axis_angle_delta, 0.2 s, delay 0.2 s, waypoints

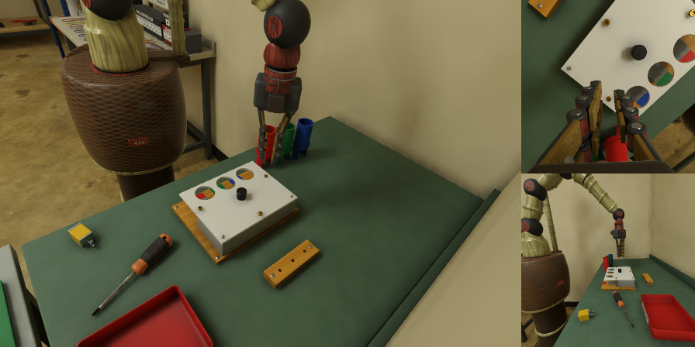R 548 281 181, 0 -1 -100, -48 -88 1, 15. Base. Camera 1033 9 581, -68 36 -64, 40 91 9

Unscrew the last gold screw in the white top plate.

position: -0.9 0.5 -0.3; rotation: 0.01 0.00 -1.00 24.3
base: 0.1 0.0 0.0
